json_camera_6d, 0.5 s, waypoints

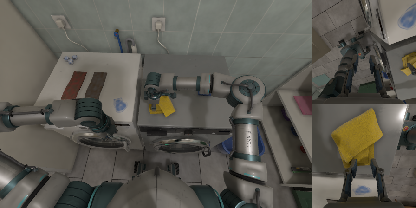R -10 4 744, -1 41 91, -2 91 -41, 37. L -191 129 575, 0 49 87, 45 -78 43, 30. Base. Head 2 61. Camera 1556, 0 -49 -87
{"right": {"position": [-0.010, 0.004, 0.744], "rotation": [1.000, 0.019, 0.001, -0.017, 0.910, -0.414], "gripper": 0.037}, "left": {"position": [-0.191, 0.129, 0.575], "rotation": [-0.891, -0.397, 0.220, 0.454, -0.778, 0.433], "gripper": 0.030}, "base": [0.000, 0.000, 0.000], "head": [0.030, 1.058]}

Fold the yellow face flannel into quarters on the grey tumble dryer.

{"right": {"position": [-0.014, 0.015, 0.769], "rotation": [0.999, 0.034, -0.001, -0.033, 0.945, -0.327], "gripper": 0.024}, "left": {"position": [-0.191, 0.129, 0.575], "rotation": [-0.891, -0.397, 0.220, 0.454, -0.778, 0.433], "gripper": 0.030}, "base": [0.000, 0.000, 0.000], "head": [0.030, 1.058]}
